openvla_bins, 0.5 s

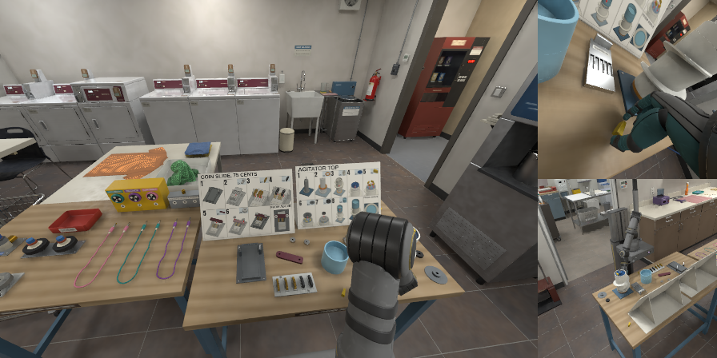R 404 374 697, 0 83 56, 61 -44 66, 20, tips 13 17 105, 13 62 106, 5 36 62. Base. Camera 718, 0 -83 -56

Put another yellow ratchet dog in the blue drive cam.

128 128 128 128 128 128 33 128 133 128 128 122 128 128 128 128 128 128 128
